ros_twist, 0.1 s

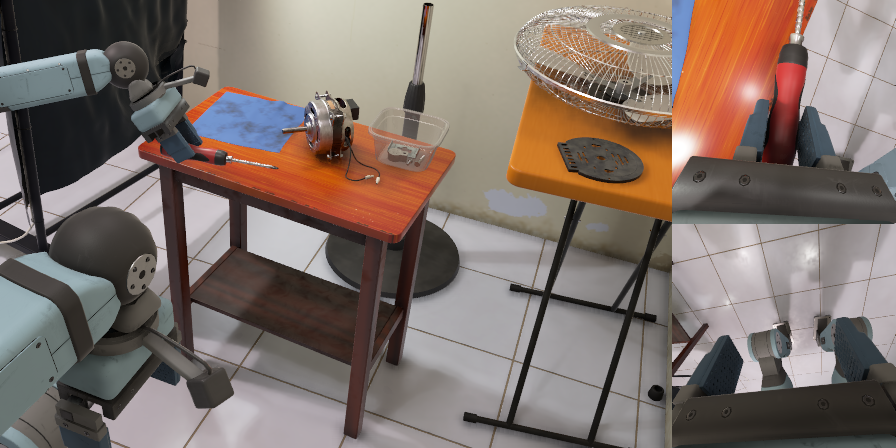R 510 38 783, 0 0 -100, 0 -100 0, 94. L 192 658 637, 56 11 -82, 19 -98 0, 31. Camera 804 -302 1312, -26 76 -59, 93 36 7

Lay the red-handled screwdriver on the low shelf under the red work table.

right_twist: {linear: {x: 0.000, y: -0.001, z: 0.000}, angular: {x: 0.00, y: 0.00, z: 0.00}}
right_gripper: {position: 0.094}
left_twist: {linear: {x: 0.039, y: -0.211, z: -0.013}, angular: {x: 0.00, y: 0.00, z: 0.00}}
left_gripper: {position: 0.000}
